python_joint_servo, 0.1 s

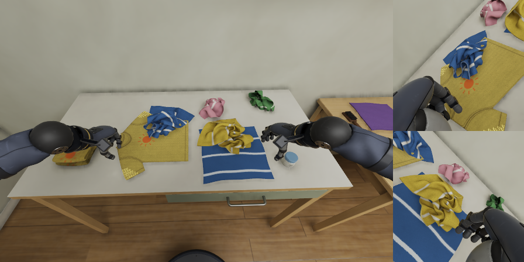R joints 45 70 -56 127 49 -63 44, 474 -260 192, 0 0 -100, 97 23 0, 65, tips 15 7 124, 21 87 126, 4 87 125, -13 88 122, -27 89 109. L joints 43 75 -55 129 49 -61 46, 462 280 191, 0 0 -100, -98 19 0, 17, tips 15 -24 124, 15 -69 126, 6 -44 74, -10 -41 66, -21 -39 60. Torso joints 805. Base. Head 0 49. Camera 130 0 673, 66 0 -75, 0 -100 0
right.servo_j([0.793, 1.230, -0.969, 2.214, 0.863, -1.106, 0.768])
right.gripper.move(0.065)
right.move_thumb(0.015, 0.007, 0.124)
right.move_index(0.021, 0.087, 0.126)
right.move_middle(0.004, 0.087, 0.125)
right.move_ring(-0.013, 0.088, 0.122)
right.move_little(-0.027, 0.089, 0.109)
left.servo_j([0.752, 1.311, -0.954, 2.244, 0.858, -1.060, 0.805])
left.gripper.move(0.017)
left.move_thumb(0.015, -0.024, 0.124)
left.move_index(0.015, -0.069, 0.126)
left.move_middle(0.006, -0.044, 0.074)
left.move_ring(-0.010, -0.041, 0.066)
left.move_little(-0.021, -0.039, 0.060)
torso.move(0.805)
base.move(0.000, 0.000, 0.000)
head.move(-0.001, 0.850)

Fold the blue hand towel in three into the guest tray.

right.servo_j([0.792, 1.234, -0.969, 2.219, 0.862, -1.105, 0.771])
right.gripper.move(0.066)
right.move_thumb(0.015, 0.006, 0.124)
right.move_index(0.021, 0.086, 0.126)
right.move_ring(-0.013, 0.087, 0.122)
right.move_little(-0.027, 0.090, 0.109)
left.servo_j([0.752, 1.314, -0.953, 2.247, 0.858, -1.060, 0.807])
left.gripper.move(0.018)
left.move_index(0.015, -0.070, 0.126)
base.move(0.023, 0.000, 0.018)
